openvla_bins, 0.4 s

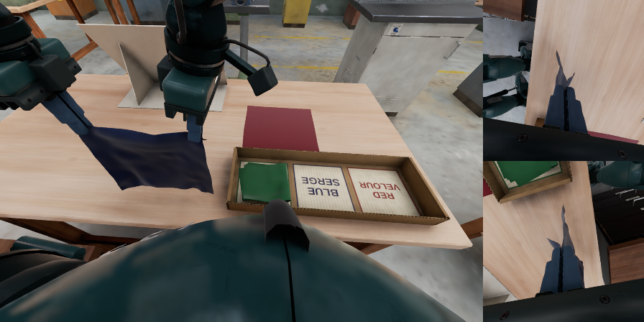R -80 -49 316, -22 58 78, -12 78 -61, 2. L -289 -64 329, 4 62 78, 7 -78 62, 2. Base. Head 10 52. Camera 442, 0 -62 -79

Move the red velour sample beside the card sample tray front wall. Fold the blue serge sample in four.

127 133 143 128 128 128 8 130 132 144 128 128 128 8 128 128 128 128 128
